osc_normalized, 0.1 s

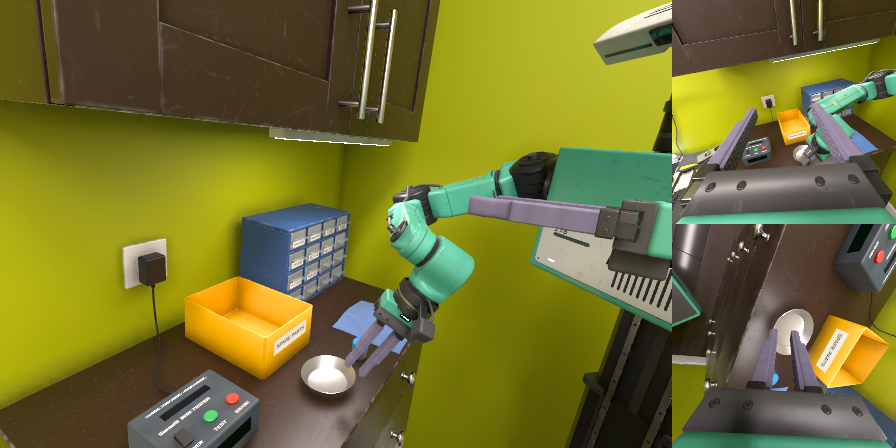R 430 -126 925, 45 -18 -87, 80 -34 49, 18. L 374 46 1246, 56 -83 -7, -83 -55 -6, 80. Camera 629 333 1300, -27 -93 -26, -96 25 10

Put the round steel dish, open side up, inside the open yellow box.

[-0.048, -0.034, -0.009, -0.003, 0.002, 0.055, 0.54, 0.000, 0.000, 0.000, 0.000, 0.000, 0.000, -1.00]
